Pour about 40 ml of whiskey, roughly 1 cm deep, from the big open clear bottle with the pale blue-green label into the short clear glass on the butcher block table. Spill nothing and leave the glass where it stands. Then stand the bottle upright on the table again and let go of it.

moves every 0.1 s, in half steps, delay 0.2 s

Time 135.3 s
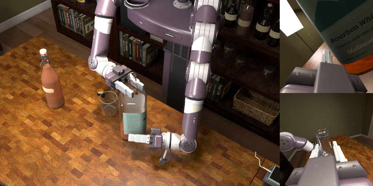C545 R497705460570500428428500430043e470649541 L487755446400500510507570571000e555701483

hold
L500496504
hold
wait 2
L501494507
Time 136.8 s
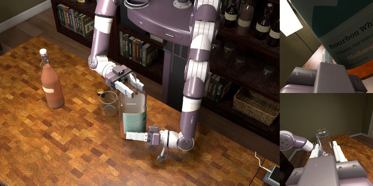C545 R497705459569502428428502431043e470649541 L486754448401500511508568573000e553699483

R505474493521514496500 L509486539523514497500
R504476495526518496500 L510486551526518496500
R500480500527520494500 L511488559527522494500
R496484505527520494500 L513490565527524492500
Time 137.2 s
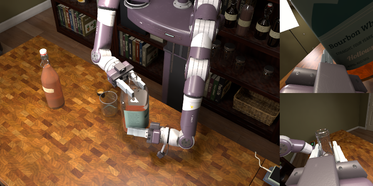C545 R498701457563511423422513438043e473642543 L487752454402500518515556581000e553696482

R493488510525522493500 L514492567526524492500
R491492516523524493500 L516492568526524492500
R489496524522524490500 L519496572526524490500
R486498527522524490500 L520496574526524492500
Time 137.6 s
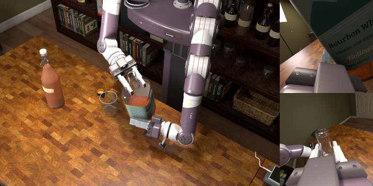C545 R498700458551524418415529456043e478632547 L490751466406500534531538587000e553692481

R483502529523524488500 L520492574526524492500
R481504533523524488500 L521490575525522493500
R479506539521524487500 L521490575525520493500
R476510544521524487500 L521492577527518494500
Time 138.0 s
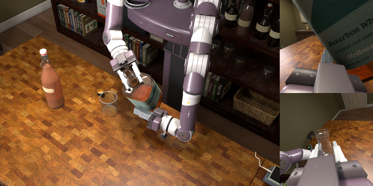C545 R495701463538535415412542478043e481624551 L494750481413498549548518586000e552689481

R476512549519524487500 L522492578527516494500
R475514550520526485500 L525490577527516492500
R476516553519526482500 L529488578528514491500
R479518556519524482500 L531486579526512490500
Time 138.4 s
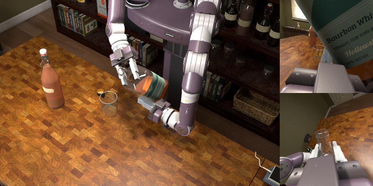C545 R490704472527544415415553501043e482619555 L498749496419491558558500581000e551689481

R481520562517524481500 L533488578525510489500
R483524569517526481500 L538492578525510487500
R482530571516524479500 L537496575525508487500
R483534569516522479500 L536500573524506485500
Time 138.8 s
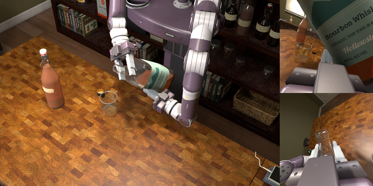C545 R487709484519552417426563523043e482615560 L505747512423486562564479574000e552687482

R482540564516522479500 L533504563521506483500
R483546563514520478500 L535508555519506482500
R486550557512518477500e472524479 L533512550515504480500e526512492
R488552556513516480500 L531514544513502480500e527510492
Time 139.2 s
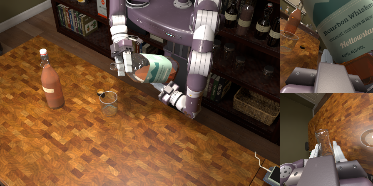C545 R484716497515558420442570541043e480615561 L512748525424484563563460566000e555689483

R492552549513514480500 L526514536513502482500
R495552546511512481500 L524516530510502483500
R495546535510508483500 L518514523507502484500
R498538523508504486500 L512512518506500485500
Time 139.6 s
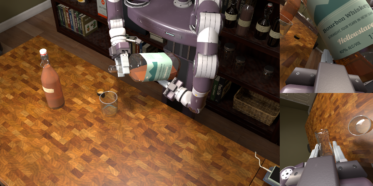C545 R482727507516562423458575551043e474621557 L518752533423488563558444560000e561692482

R499528513507502490500 L508508512505500489500
R499520508506502492500 L506504507501500492500
R499514506
hold
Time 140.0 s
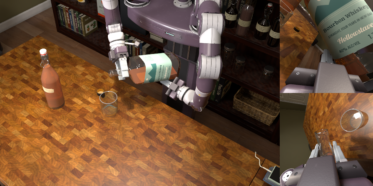C545 R481734510520563425466576555043e470629554 L520755536423493563552436557000e564693483

hold
hold
R502506505503500497500 L501498503501498498500
R500516504505500493500 L503502503502498495500
R500524504506500492500 L503504503504498491500
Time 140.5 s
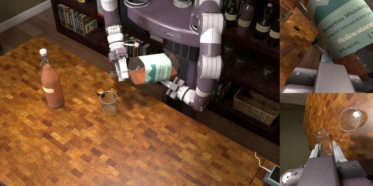C545 R481736510521563425468577556043e469630553 L521755536423494563552436557000e565693482

R500528504507500490500 L503506503503498488500
R501528507507500490500 L505506504503498488500
R500526509504500491500 L507506505505500489500
R503524508504500491500 L506504507504500491500
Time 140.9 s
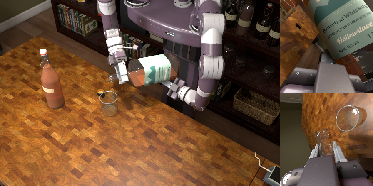C545 R481741510525564427472577558043e466635552 L521757536422497563548432556000e566693482

R502520505505500493500 L504504506501500492500
R502516505505500493500 L504502506501500492500
R503514503502500495500 L505502504503500493500
R503514503502500495500 L505504504503500493500
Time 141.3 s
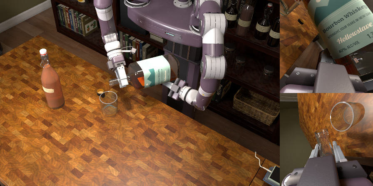C545 R482746510529564429478577560043e463640550 L523759537422500563543427554000e568693482

R500512504502500495500 L503504503
R500508504 L500500504500500496500
R500504504 L500498504
R500502504503500499500 L501498503501498498500
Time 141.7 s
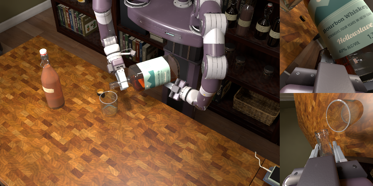C545 R482750510532564430481577561043e462644549 L524761537422503563539424552000e569693482

hold
hold
hold
hold
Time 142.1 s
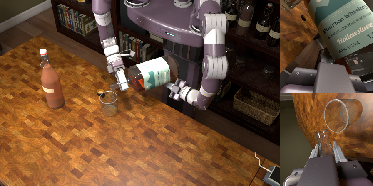C545 R482751510533564431482576562043e461645549 L524761537422504562538423552000e570693483

hold
R500498504503500499500 L500496504
R500502504 L501498503499500497500
L501498503
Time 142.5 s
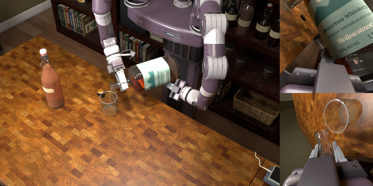C545 R482751510533564431482576562043e461645549 L524761537422504562538423552000e570693482

hold
R500496504503500499500 L500496504500500500500
hold
hold
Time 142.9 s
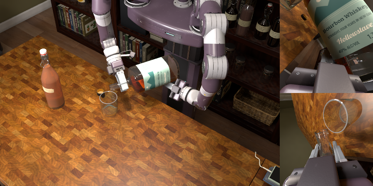C545 R482752510533564431482576562043e461646549 L524761537422504563537423552000e570693482

R500496504
hold
R500498504
R501502503 L501496503501500498500
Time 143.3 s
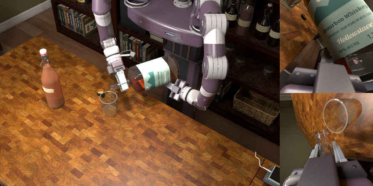C545 R482752510533565431482576563043e461646549 L524761537422504563538423552000e570693483

hold
R500500504501500498500
hold
hold
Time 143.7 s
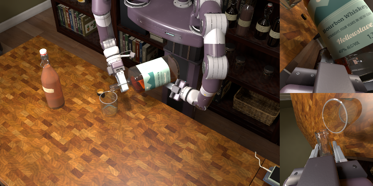C545 R482753510534565431483576563043e461646548 L524762537422504563537422551000e570693482

hold
hold
L498494504499500497500
R500498504501500498500
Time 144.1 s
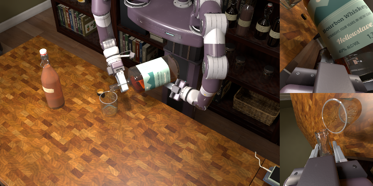C545 R482753510534564431483576563043e461647548 L524762537422504563537422551000e570693482

hold
L499494502
hold
hold
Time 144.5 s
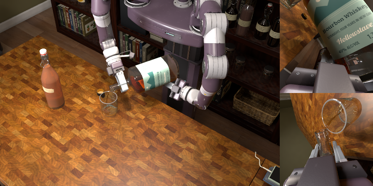C545 R482753510535564432484576563043e460647548 L524761538422505563536422551000e570692482

hold
hold
hold
R498480505499500508500 L495492502497500507500
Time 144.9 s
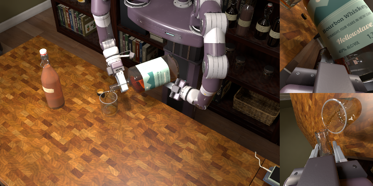C545 R482753510535564431484576563043e460647548 L524761537422505563536422551000e570692482

R496460505495500515500 L491486500494500515500
R497446503494500519500 L488480497494500519500
R499444502492500518500 L490478498494500519500
R501454503494500515500 L489478500494500515500
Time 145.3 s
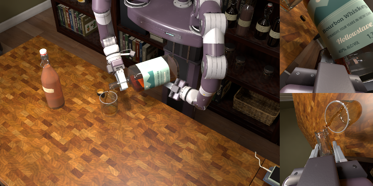C545 R481749510531565430480576562043e462643549 L523760537422503563540425553000e569693482

R499466502495500511500 L491482500495498511500
R501476503497500507500 L493486501496498509500
R501482503 L495488502498500505500
R501488503501500503500
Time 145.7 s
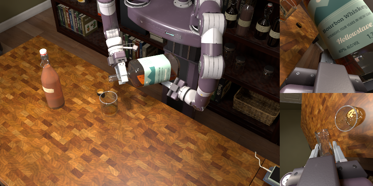C545 R481740510523565427471576558043e467634552 L521757536422496563548432556000e566693482

L498494504
hold
hold
R500498504
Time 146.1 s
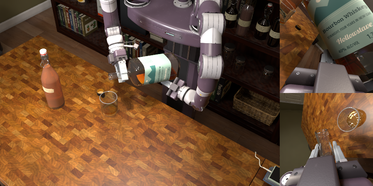C545 R481738510521565427469575558043e468631553 L521756536422495563550434557000e565693482

hold
hold
hold
hold
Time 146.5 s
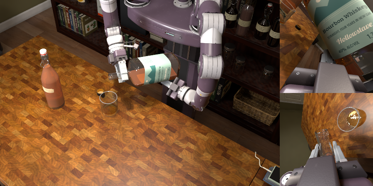C545 R481738510522565427469576558043e468631553 L521756536422495563550434556000e565693482

hold
hold
R502506505502500496500 L500498504501500498500
R502514505503500493500 L502502505501500494500
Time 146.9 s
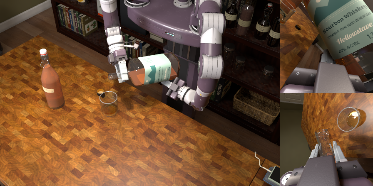C545 R481738510522565427469576558043e468631553 L521756536422495563550434556000e565693482

R502524505504500491500 L504506506502500490500
R503528503505502489500 L506508507505500489500
R505528504505502489500 L506508507505500489500
R504526506505502489500 L504506506502500490500
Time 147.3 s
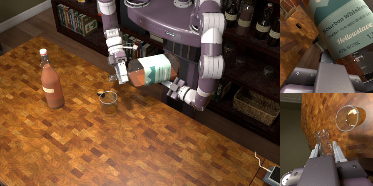C545 R481741510525565428472576559043e466635552 L521757536422497563547432556000e566693482

R503524508505502489500 L502506505502500490500
R504522506504502491500 L502504505504500491500
R504518506503500493500 L502504505504500491500
R505516504503500493500 L502502505501500492500
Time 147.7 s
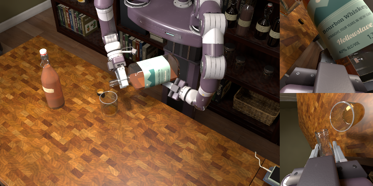C545 R482747510529565430478576561043e463641550 L523759537422501563542427554000e568693483

R504512506503500493500 L502502505501500494500
R504512506503502493500 L502502505502500495500
R503506508 L503502503
R501502507 L501500503502500496500
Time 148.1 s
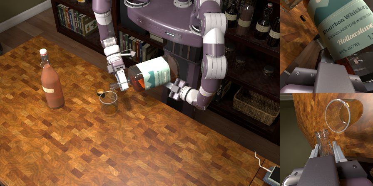C545 R482751510533564431481576562043e462645549 L523761537422504563539424552000e569693482

hold
hold
hold
hold
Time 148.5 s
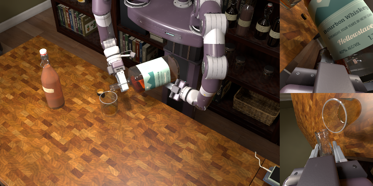C545 R482753511533564431483576563043e461647549 L524762538422504563537422551000e570693483

hold
hold
hold
hold
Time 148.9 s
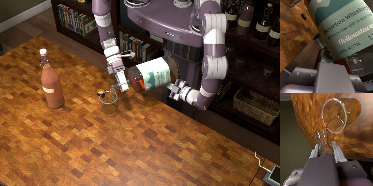C545 R482753511533564431483576563043e461647549 L524762538422504563537422551000e570693483

hold
R501494503 L498494504497500501500
R497478501499500506500 L495488502495500507500
R495458502496500514500 L489482500494500513500
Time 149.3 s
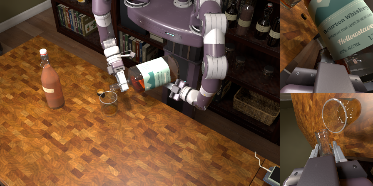C545 R482753511533564431483576563043e461647549 L524762538422504563537422551000e570693483

R495446502495500517500 L489478500492500518500
R497444501493500516500 L491476500492500518500
R500450500494500515500 L491478500493500516500
R500462500495500511500 L493482501494500513500
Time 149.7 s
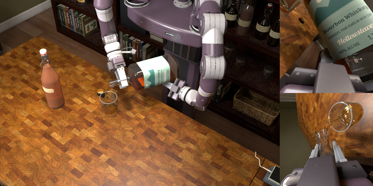C545 R481746510528565429476576561043e464639550 L522759537422500563543428554000e567693483

R499472502497500507500 L495486502496500509500
R497480503
R497488503499502502500 L498494504499500502500
hold
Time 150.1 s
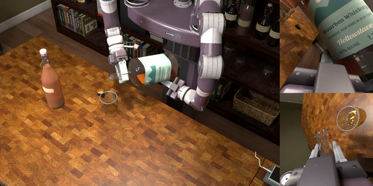C545 R482738510522565427469576558043e468632553 L521756536422495563550435557000e565693483

hold
hold
hold
hold
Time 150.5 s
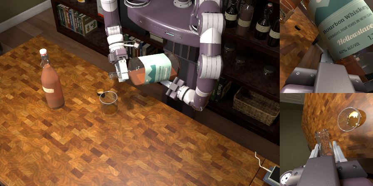C545 R481737510521565427468575557043e469631553 L520756536422495563551435557000e565693483

R499504502501502494500 L505500504502500496500
R499514502502502490500 L507504505502500495500
R500524500505502489500 L507506505504500491500
R499528502506502487500 L506508507503500488500
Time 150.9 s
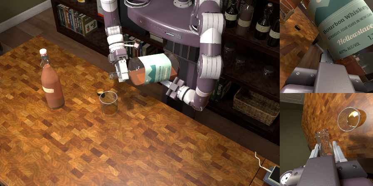C545 R481738510522565427468576557043e468631553 L520756536422495563550434556000e565693483

R500528504506502487500 L508508508503500488500
R499524506506502487500 L506508507505500489500
R502522505505502489500 L506506507504500491500
R502522505505502489500 L506506507502500490500
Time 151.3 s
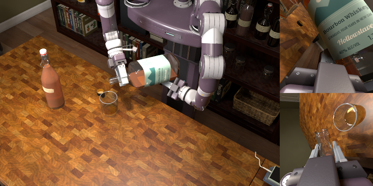C545 R482744510527565429474576560043e465637551 L522758537422499563545429555000e567693483

R501520507504502491500 L507504505501500492500
R501518507504502491500 L505502504503500493500
R502516505503502493500 L505502504502500495500
R500514504503502493500 L505502504502500495500
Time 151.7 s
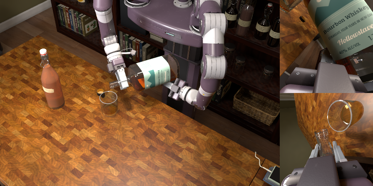C545 R482749510531565430480576562043e463643549 L523760537422503563540425553000e569693483

R500506504
R500500504502500496500 L501494503501500498500
hold
hold
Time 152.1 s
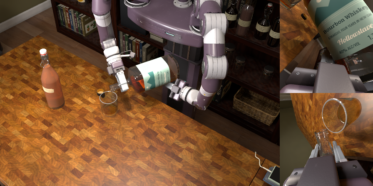C545 R482753510534564431483576563043e461647549 L524762538422505563537422551000e570693483

L501496503
hold
hold
hold
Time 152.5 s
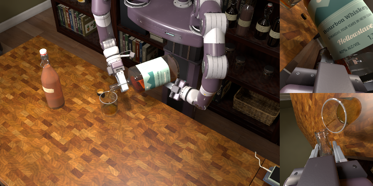C545 R482753511534564431484576563043e461647549 L524761538422505563536422551000e570693482

hold
hold
hold
hold
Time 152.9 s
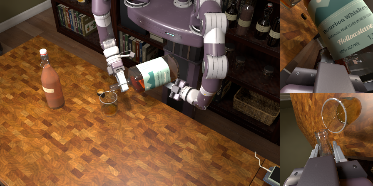C545 R482753510534564431484576563043e461647549 L524761538422505563536422551000e570693482

hold
hold
hold
hold
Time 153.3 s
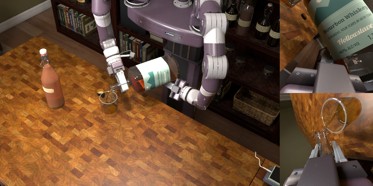C545 R482753510534564431484576563043e461647549 L524761538422505563536422551000e570693482

R498478504499500506500 L496490500497500507500
R497458503496500514500 L490484498494500513500
R499446502495500517500 L487478499492500518500
R503444499492500518500 L487476499491498520500
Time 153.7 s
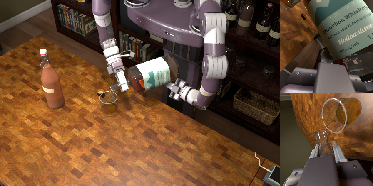C545 R482751510533564431483576563043e462645549 L524761537422504563538423551000e569693482

R504452502494500515500 L488480501493498516500
R503462503495500511500 L492484503495500511500
R503474503498500505500 L495488502497500507500
R501482503499500502500 L495490502498500505500
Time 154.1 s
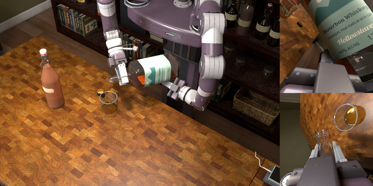C545 R482741510524565428472576559043e467634552 L521757536422497562547431556000e567693483

Re499498493
hold
R500498504499502497500
hold
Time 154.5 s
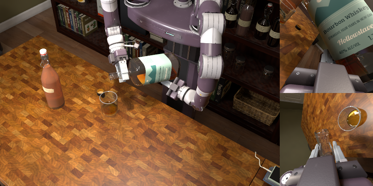C545 R482737510522565427468575557043e469631553 L520756536422495563550434557000e565693483

R502496505
R503494503500502500500 L498494504499500502500
R501482503498502504500 L495490502498500505500
R499466502496502509500 L492484499495502511500
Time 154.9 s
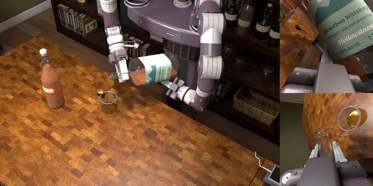C545 R482737510522564427468576557043e468631553 L521756536422495563550434557000e565693483

R500450491493498516500 L483476488490500517500
R502440477491492520500 L477472479488498523500
R504434460489488524500 L471472467487498525500
R507430450488484527500 L468472458485498524500
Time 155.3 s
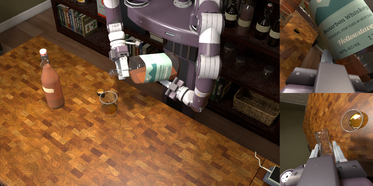C545 R482731509518563425462575554043e472626555 L519754535423491563555441559000e563692483

R510434443487482525500 L465476450481496522500
R512440439485480524500 L465482445478494521500
R515450437484480521500 L466486443478494519500
R517456437485478520500 L468488440477494518500
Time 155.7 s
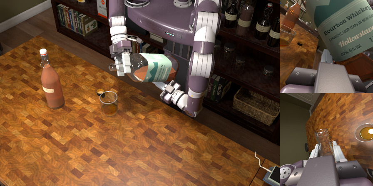C545 R483718498515560422442570543043e479616560 L512749526424484563563458565000e556690482

R519462438484478517500 L468494438476492515500
R518464440484478517500 L471500437475492513500
R518468445482478516500 L471502437474490510500
R518470449480478515500 L471502437472488509500
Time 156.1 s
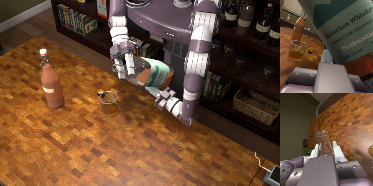C545 R487709484519554418425562524043e482614559 L505748512424484563564479573000e552689482

R519472452481478513500 L474500436473488508500
R518476455481478513500 L475498434473486508500
R518480460479478513500 L475500434472484505500
R519486462479478513500 L476504435472482505500
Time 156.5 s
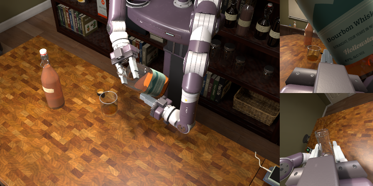C545 R491704472527546416415553502043e482617556 L500749498420490560560498580000e551688481

R517486466479478513500 L475504432473480506500
R515486472478478510500 L475504432475478507500
R512486477478478510500 L476502435475476507500
R511486481479478508500 L480502436475476507500
